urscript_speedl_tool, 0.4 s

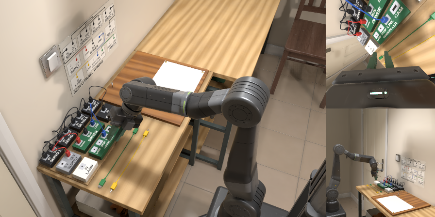R -172 925 737, -49 84 -23, 78 54 31, 21. Base. Camera 1045, 0 72 69, 100 -1 0

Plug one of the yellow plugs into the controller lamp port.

speedl(in_tool([-0.085, 0.001, 0.036, -0.01, -0.35, 0.62]), a=5)
rq_move(207)
set_base([0.000, 0.000, 0.000])
